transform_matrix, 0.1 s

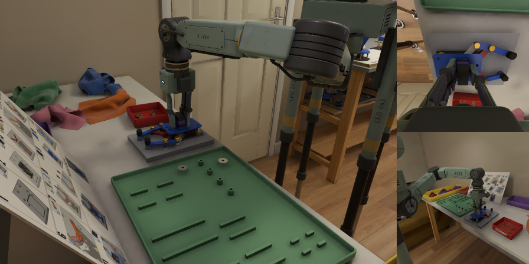R 542 -292 69, 0 0 -100, 94 -33 0, 26. Camera 1118 265 436, -68 -57 -45, -64 76 1
matrix: 0.329 0.944 0.000 0.542 0.944 -0.329 0.001 -0.292 0.001 0.000 -1.000 0.069; gripper: 0.026

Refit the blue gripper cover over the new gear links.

matrix: 0.329 0.944 0.001 0.542 0.944 -0.329 0.001 -0.292 0.001 0.000 -1.000 0.061; gripper: 0.018
